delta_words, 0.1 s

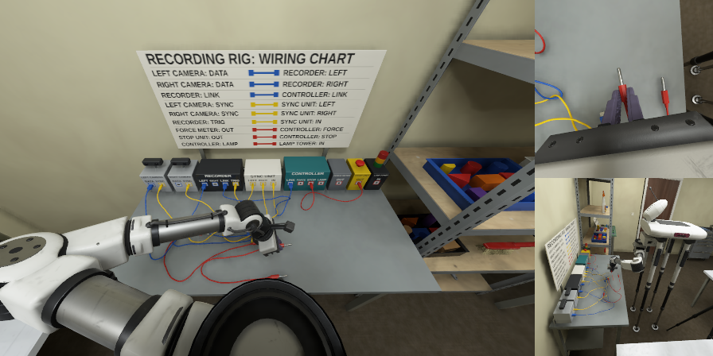R 38 604 265, 40 91 6, 14 0 -99, 12. Base. Head 0 46. Camera 672, 0 72 70, 100 0 0

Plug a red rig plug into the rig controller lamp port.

R right 30 up 19 away 33 ccw 13 close 12 B500500500 E501500
